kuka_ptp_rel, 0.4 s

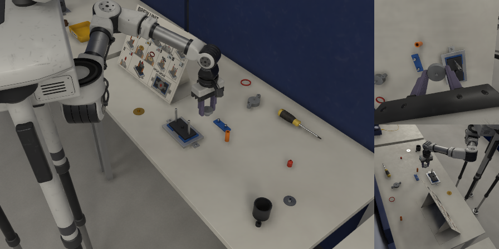R joints -73 105 99 118 81 75 31, 659 116 131, 1 0 -100, -96 -29 -1, 41. Torso joints 672. Base. Camera 244 -856 988, 25 71 -66, 94 -33 0

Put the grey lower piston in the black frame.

PTP_REL {A1 -11.05, A2 -0.81, A3 3.49, A4 8.42, A5 5.12, A6 -3.45, A7 2.46}
GRIP(31.0)
